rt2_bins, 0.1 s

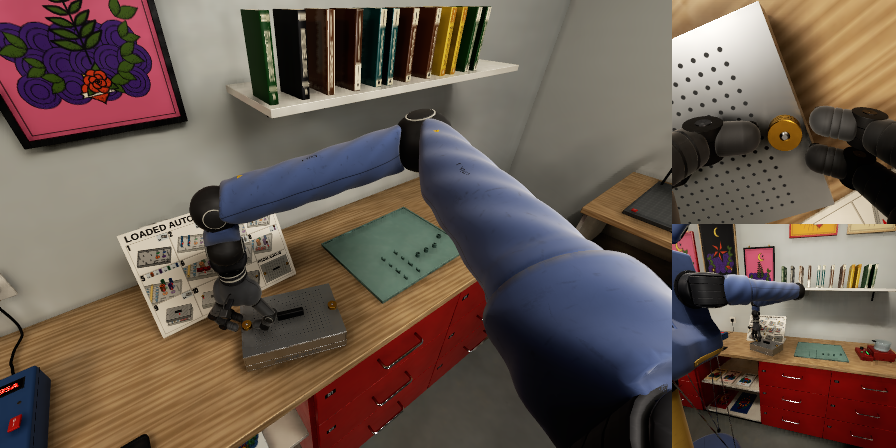R 681 -38 71, 0 0 -100, 54 84 0, 32, tips 0 -28 158, 15 26 160, -15 27 161. Base. Camera 138 -41 754, 73 -34 -59, -42 -91 0

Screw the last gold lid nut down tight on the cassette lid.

0 128 128 128 128 128 165 202 128 128 128 128 128 128 128 128 128 128 128 128
